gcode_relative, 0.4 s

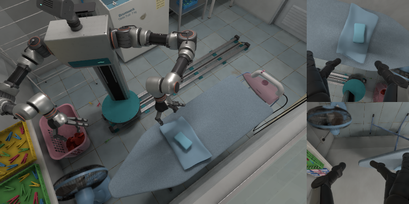R 591 -74 1052, 42 27 -87, -53 85 0, 60, tips 0 -40 145, 23 102 129, 0 38 147, -23 99 132. L 553 460 1074, 26 22 -94, 63 -77 0, 85, tips 0 52 145, 23 -103 129, 0 -50 147, -23 -98 133. Base. Camera 911 406 1913, -48 -2 -88, 8 99 -7

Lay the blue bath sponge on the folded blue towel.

M2
